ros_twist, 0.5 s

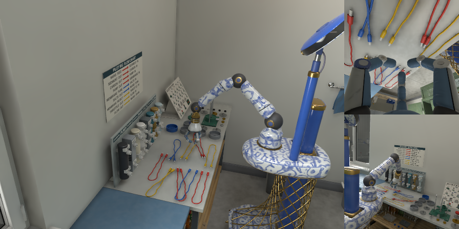R 552 -8 130, -1 20 -98, -100 8 3, 28, tips 0 -22 133, 19 11 133, -19 11 133. Base. Camera 463 1725 1158, 13 -90 -43, -99 -15 2

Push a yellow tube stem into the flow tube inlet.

twist: {linear: {x: 0.000, y: 0.000, z: 0.000}, angular: {x: 0.00, y: 0.00, z: 0.00}}
gripper: {position: 0.028}
thumb: {thumb_x: 0.000, thumb_y: 0.000, thumb_z: 0.000}
index: {index_x: 0.000, index_y: 0.000, index_z: 0.000}
middle: {middle_x: 0.000, middle_y: 0.000, middle_z: 0.000}
cmd_vel: {linear: {x: 0.135, y: -0.030}, angular: {z: -0.237}}
